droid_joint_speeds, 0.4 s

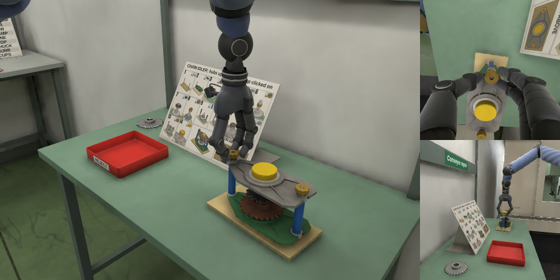R joints 37 122 -62 128 -59 7 143, 295 -716 157, 0 0 -100, 79 -62 0, 28, tips 0 -26 176, 15 24 178, -15 25 178. Torso joints 704. Base. Camera -477 -731 562, 90 8 -44, 9 -100 0

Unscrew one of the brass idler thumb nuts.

[-0.08, 0.03, 0.02, 0.00, 0.08, 0.01, -1.22, 0.97, 0.000, 0.018, -0.011, 0.000, -0.010, -0.010, 0.000, -0.007, -0.008, 0.000, 0.000, 0.000, 0.000]
